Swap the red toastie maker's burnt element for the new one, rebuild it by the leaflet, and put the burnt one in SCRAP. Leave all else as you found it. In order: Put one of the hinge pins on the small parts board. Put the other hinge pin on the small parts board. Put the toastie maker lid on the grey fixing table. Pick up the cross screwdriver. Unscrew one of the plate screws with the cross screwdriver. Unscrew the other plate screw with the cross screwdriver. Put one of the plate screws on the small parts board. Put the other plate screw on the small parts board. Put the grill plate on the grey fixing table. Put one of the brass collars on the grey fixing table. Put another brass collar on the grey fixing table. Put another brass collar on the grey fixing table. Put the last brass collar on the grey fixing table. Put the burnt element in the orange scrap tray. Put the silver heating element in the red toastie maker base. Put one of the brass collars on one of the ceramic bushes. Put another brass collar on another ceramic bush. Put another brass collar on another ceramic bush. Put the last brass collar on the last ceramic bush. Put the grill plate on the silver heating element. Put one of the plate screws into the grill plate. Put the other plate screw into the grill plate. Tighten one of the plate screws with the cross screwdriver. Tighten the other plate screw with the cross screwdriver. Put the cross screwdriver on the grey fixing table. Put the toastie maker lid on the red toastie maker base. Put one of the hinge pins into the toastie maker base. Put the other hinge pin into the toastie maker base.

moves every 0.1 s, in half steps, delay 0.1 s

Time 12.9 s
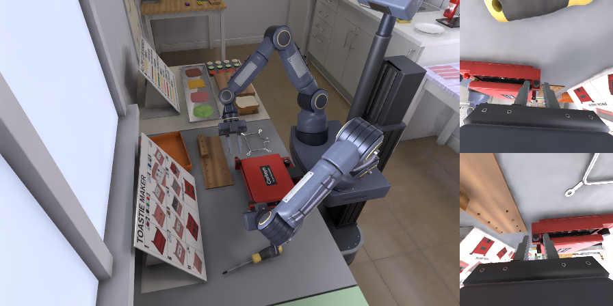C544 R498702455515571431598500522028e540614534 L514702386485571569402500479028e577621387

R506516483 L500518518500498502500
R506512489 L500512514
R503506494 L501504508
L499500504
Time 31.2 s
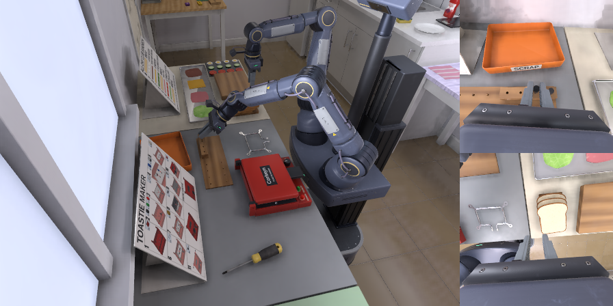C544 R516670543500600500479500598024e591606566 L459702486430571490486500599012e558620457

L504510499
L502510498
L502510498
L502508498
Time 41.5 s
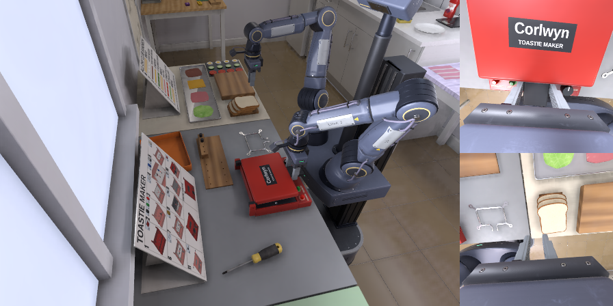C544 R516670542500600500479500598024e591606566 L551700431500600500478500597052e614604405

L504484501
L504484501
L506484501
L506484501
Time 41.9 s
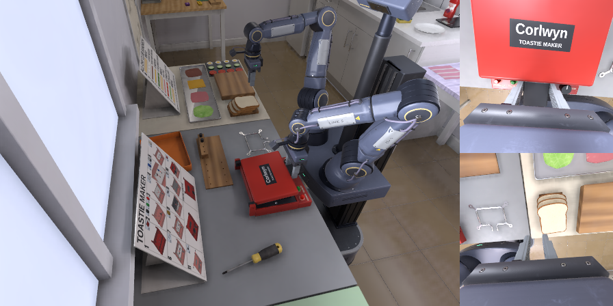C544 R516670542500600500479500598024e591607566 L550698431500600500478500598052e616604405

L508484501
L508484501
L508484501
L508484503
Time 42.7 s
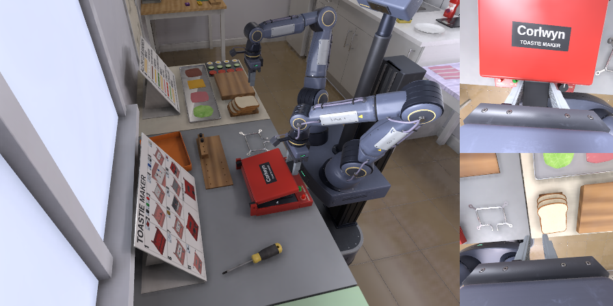C544 R516670542500600500479500598024e591607566 L550694431500600500478500598052e618605405

L506494501
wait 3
L506498501
L506502501
L508506501
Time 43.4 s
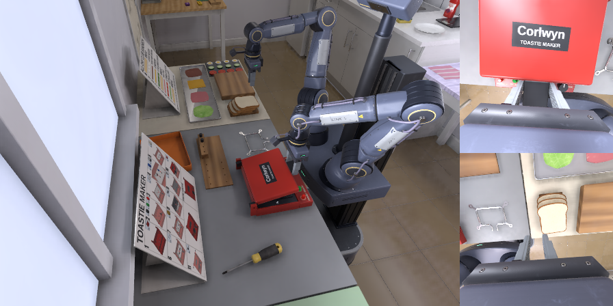C544 R516670542500600500479500598024e591606566 L550694431499600500478500598052e618605404

L506510501
L506514501
L504514501
L502512500
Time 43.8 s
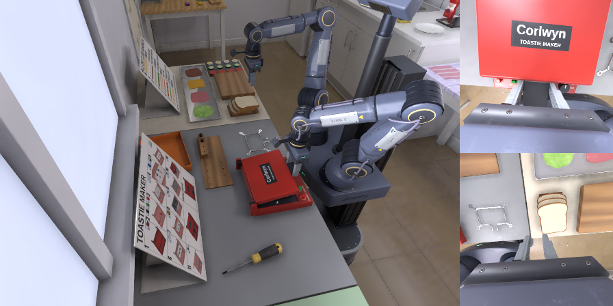C544 R517670542500600500479500598024e591606566 L551697431499600499478500598052e617604405

L500510500
L500506500
L502502500
hold
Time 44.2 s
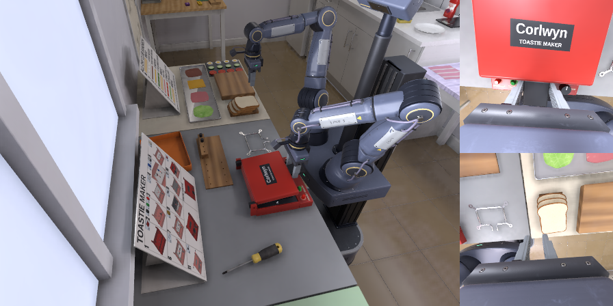C544 R517670542500600500479500598024e591606566 L551698431499600500478500598052e616604405

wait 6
L502500500
L502502500
L504504501
L504506503
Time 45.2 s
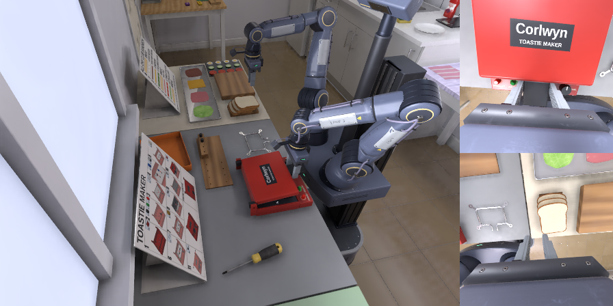C544 R516670542500600500479500598024e591606566 L551699431499600499478500598052e616604405

L504508503
L506510501
L506510501
L506510501
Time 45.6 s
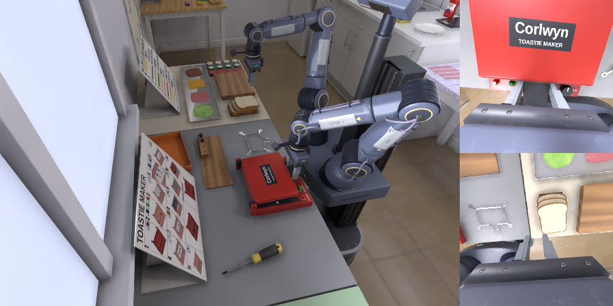C544 R516670542500600500479500598024e591606566 L551701431499600499478500598052e615604405

L506508501
L504506501
L502506500
hold
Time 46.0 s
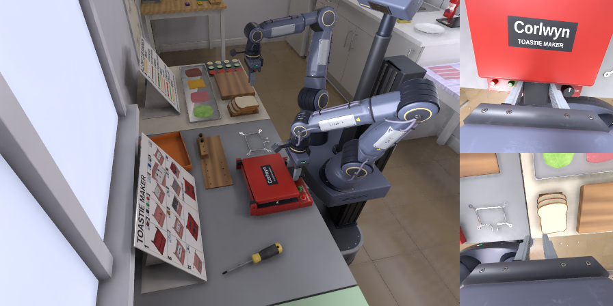C544 R517670542500600500479500598024e591606566 L552703431499600499478500598052e615604405

hold
hold
L500500500500500498518
hold
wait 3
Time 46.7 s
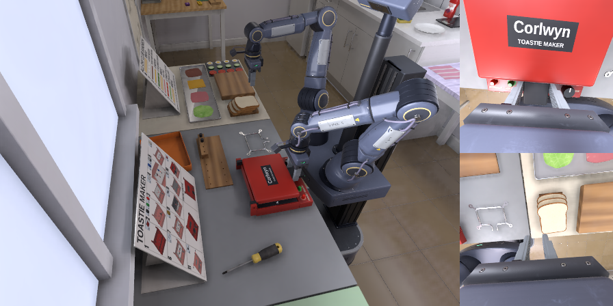C544 R517670542500600500479500598024e591606566 L552703431499600500478500598057e614604405

hold
hold
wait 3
R503500494500498500540 L502490498500500500520
R504502486500494500540 L504480499
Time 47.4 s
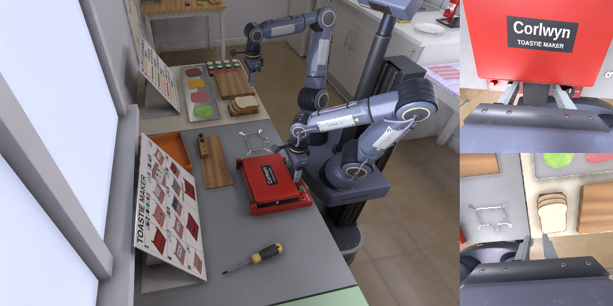C544 R516670542500600500479500598024e591606566 L552703431500600500478500598070e614604405

R504504474500486500540 L504460501
R505508462500480500540 L504444501
R507510452500476500540 L501436494500504502500
R505512446500472500529 L500440486500508500500
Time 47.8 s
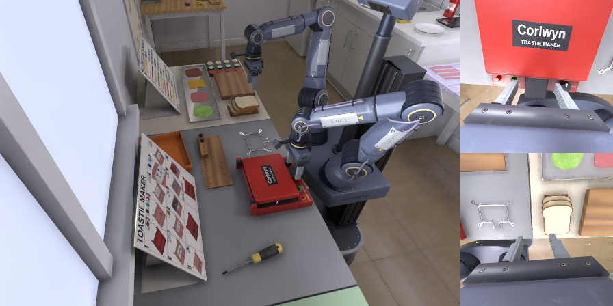C544 R517671536500600500468500595068e589606565 L552694431500600500478500598089e620605404

R503512446498472500500 L496460483500516500500
R505512446498470500500 L495482481500526500500
R507510447500470500500 L495496479500530500500
R508510445500470500500 L493498477500532500500
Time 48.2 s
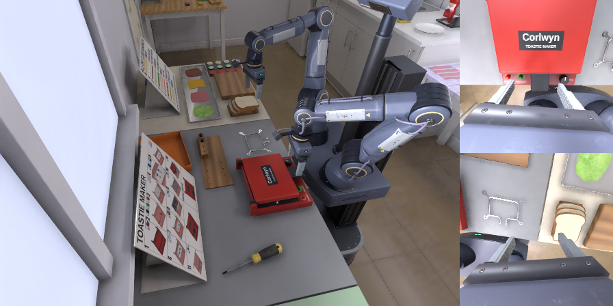C544 R518674526500600500450501586090e585605563 L551687427499600500492500600090e623606403

R508512445500472500500 L491500475500532500500
R505512446498472500500 L491502475500532500500
R507510448498470502500 L490502472500532500500
R507508448500470502500 L490502472498532500500
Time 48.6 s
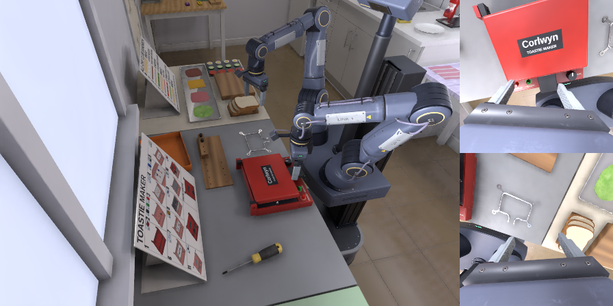C544 R519676514501600499433501574090e581604559 L549687422500600500515500599090e622605404

R507510448500472500500 L492502473498532500500
R505512448500472500500 L491502475500532500500
R505512448500470500500 L492502473500532502500
R505512446500470500500 L491500475500532502500
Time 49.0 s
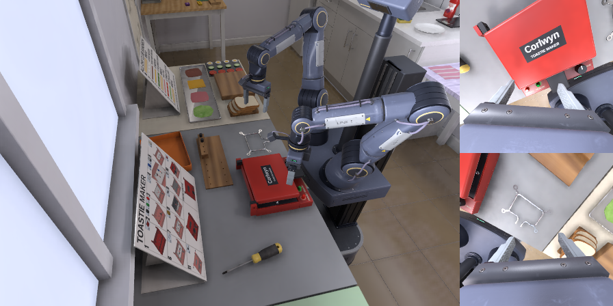C544 R520679504500600500419500559090e576603554 L547688417500600500537500593090e620605404

R505510448498472500500 L492500473500532500500
R505510448498472500500 L491502475500532500500
R503512448500470502500 L491502475500532500500
R503512446500470502500 L493502475500532500500
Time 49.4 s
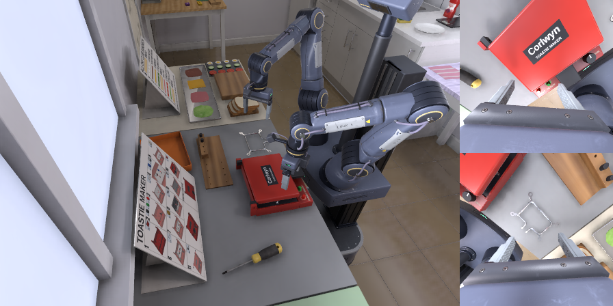C544 R521681493501600500409501541090e571602547 L545689411499600500557500582090e619605405

R505512448500472500500 L491502475498532500500
R507512448498472500500 L491502475498530502500
R509514447498470500500 L492502473500532502500
R511512447500470500500 L494502473500532500500
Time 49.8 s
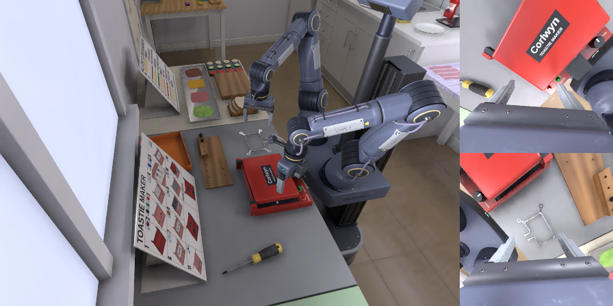C544 R521684482500600500402500521090e566602540 L543689406499600500574501567090e617604405

R509510449500472500500e483500459 L492502473500532500500
R505510446500472500500 L492500473500532500500
R507510448498470502500 L491500475500532502500
R507512452498470502500 L491500475498532502500
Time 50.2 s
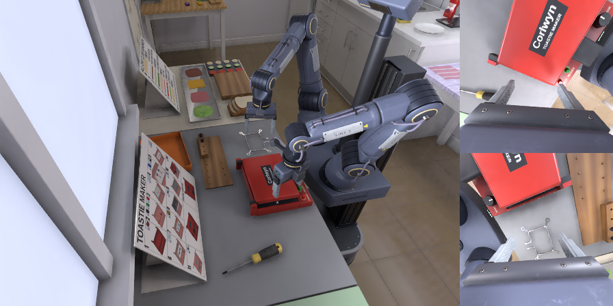C544 R523686471501600500400501501090e562603532 L541690400500600501588500548090e614604405

R508514459498472500500 L493504477498532500500
R504522460500474500500 L493510481500530500500
R503536464500482500500 L492522483500524500500
R504548470500490500500 L494534485500518500500
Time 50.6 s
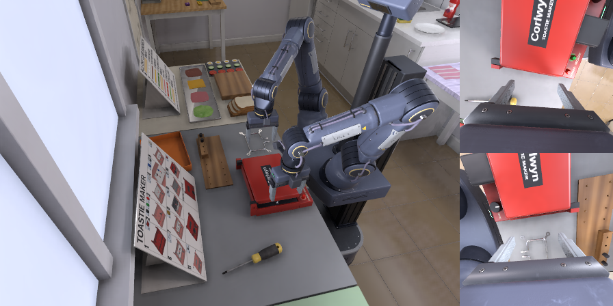C544 R524691462501600500402501481090e558605525 L539691395499600501596501528090e611604405

R505554478 L497548495500510500500
R504552488 L499552504
R503540496 L503542508
R502524498 L501526506
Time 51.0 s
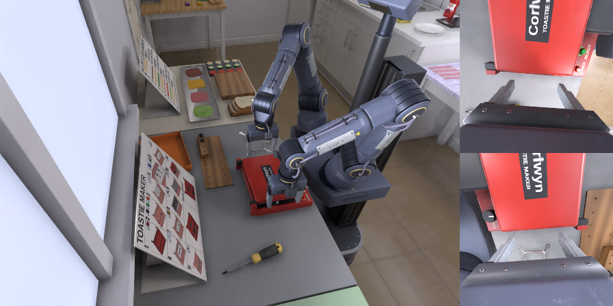C544 R524701458501600500402501478090e554607519 L538701394500600501598500522090e605604405

R502508500 L501510504
R502502500
hold
L502498502
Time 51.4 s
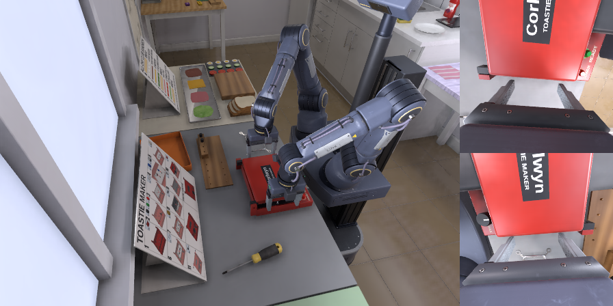C544 R524704457501600500402501478090e554607519 L539704394499600501598500522090e604604405

R502498502
hold
R501498504
R501498506 L501498504
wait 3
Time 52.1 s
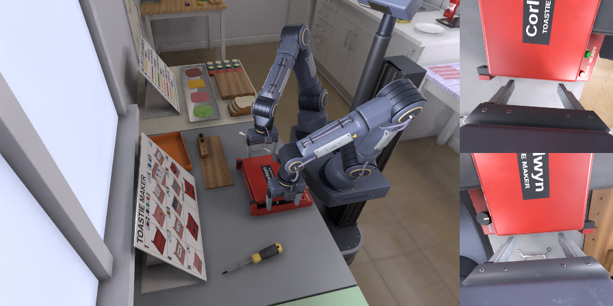C544 R524703458501600500402501478090e554607519 L539704395499600501598500522090e604604405

hold
R502500500 L500500502
R500500498 L499500504
R501500496500500502500 L497500506498502500500
R501500494 L497500508
R501502494 L497500510
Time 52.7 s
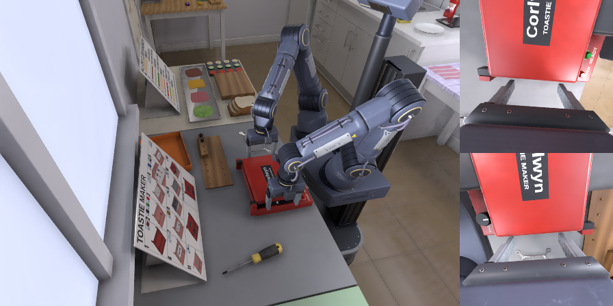C544 R524704457500600500402500478090e554607518 L538704395500600500598500521090e604604405

R501502494 L497500510
R501502496 L497500508
R503500496
hold
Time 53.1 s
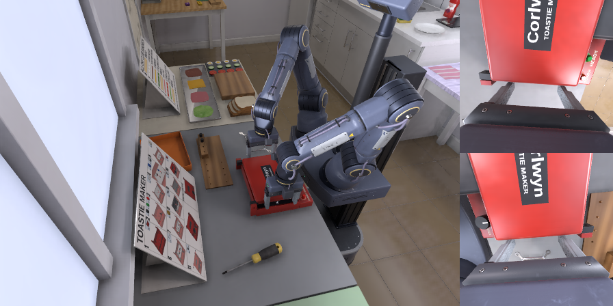C544 R524704456500600500402500478090e554608517 L537704397500600500598500521090e603604406

R502498500 L502498502
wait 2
R500498500 L501500504
R501498494 L501500508
R503498490 L498500512
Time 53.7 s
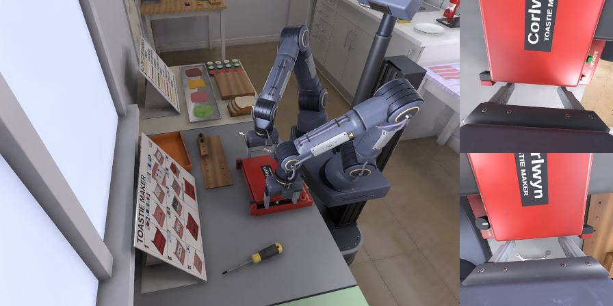C544 R524704455500600500402500478091e554608517 L537704397500600500598500521090e603604406

R504500486 L498498514
hold
hold
R504500488
